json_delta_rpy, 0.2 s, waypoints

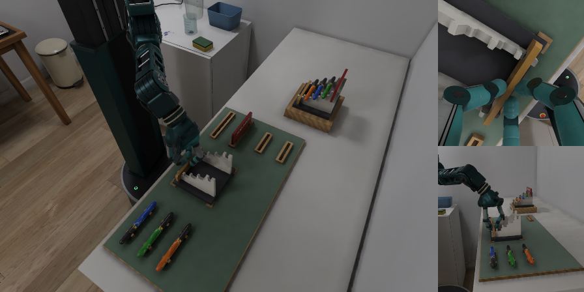R 371 -309 902, 6 -2 -100, -99 16 -6, 12, tips 0 -15 153, 12 7 152, -12 7 152. Base. Camera 630 -698 1526, -24 59 -77, 92 38 0

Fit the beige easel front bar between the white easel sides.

{"arm": {"position": {"x": 0.2, "y": -0.1, "z": -3.1}, "rotation": {"roll": 0.4, "pitch": -0.8, "yaw": 0.0}, "grip": 0.07, "thumb": {"thumb_x": 0.0, "thumb_y": 2.2, "thumb_z": -1.0}, "index": {"index_x": -0.8, "index_y": 0.1, "index_z": -0.2}, "middle": {"middle_x": 0.6, "middle_y": -0.8, "middle_z": -0.3}}, "base": {"forward": -0.2, "left": 0.0, "turn_left": 0.0}}
